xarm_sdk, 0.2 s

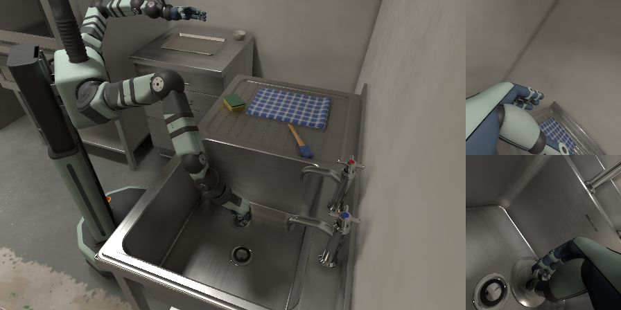R 392 -630 197, 1 0 -100, 82 -58 1, 10, tips 12 26 105, 18 48 106, 3 48 105, -10 41 103. L 531 118 597, 26 -96 -6, -96 -26 5, 81, tips 13 10 103, 18 -89 104, 3 -89 105, -11 -90 102. Camera 128 -1158 995, 31 68 -66, 91 -41 0
right.set_servo_cartesian([392.2, -630.5, 197.5, 179.7, -0.3, 54.6])
right.set_gripper_position(101)
right.move_thumb(11.7, 26.3, 104.8)
right.move_index(17.5, 48.4, 106.2)
right.move_middle(3.1, 48.4, 105.0)
right.move_ring(-10.4, 41.5, 102.5)
left.set_servo_cartesian([530.8, 117.6, 596.5, 138.5, -85.4, -33.3])
left.set_gripper_position(850)
left.move_thumb(12.6, 10.3, 103.3)
left.move_index(17.8, -89.0, 104.3)
left.move_middle(3.3, -89.5, 105.3)
left.move_ring(-10.6, -90.1, 102.1)

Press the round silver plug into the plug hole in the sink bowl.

right.set_servo_cartesian([389.0, -644.6, 144.5, 179.5, -0.1, 48.4])
right.set_gripper_position(0)
right.move_thumb(13.3, 39.5, 101.2)
right.move_index(16.9, 38.3, 102.7)
right.move_middle(3.4, 45.4, 103.9)
right.move_ring(-10.4, 41.9, 102.5)
left.set_servo_cartesian([530.8, 117.9, 596.5, 138.2, -85.5, -33.0])
